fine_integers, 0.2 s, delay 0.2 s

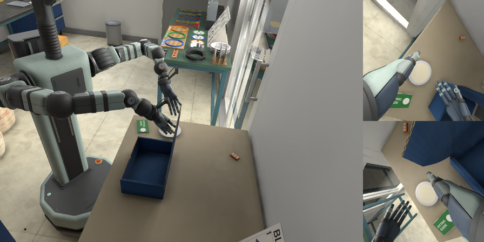R 492 246 954, -31 92 -24, 47 -7 -88, 23, tips 47 87 63, 22 121 81, 4 126 89, -14 122 82. L 456 309 954, 65 -72 -24, -17 -44 88, 25, tips 46 -87 62, 23 -120 81, 4 -129 86, -15 -122 82. Base. Camera 1037 -448 1628, -44 65 -62, 78 61 9
49190,24555,95433,-16826,-6802,-819,2349,4663,8726,6253,2231,12065,8119,380,12606,8927,-1440,12199,8199,45648,30876,95394,18671,2851,8229,2457,4640,-8722,6229,2274,-12019,8134,378,-12858,8579,-1469,-12169,8160,0,0,0

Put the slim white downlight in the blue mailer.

48522,24836,91099,-16804,-6868,-744,2362,4740,8725,6173,2233,12008,8187,386,12875,8562,-1452,12130,8255,45679,29962,90985,18665,2945,8276,2429,4588,-8739,6236,2232,-11982,8164,379,-12889,8545,-1479,-12182,8144,5,8,0
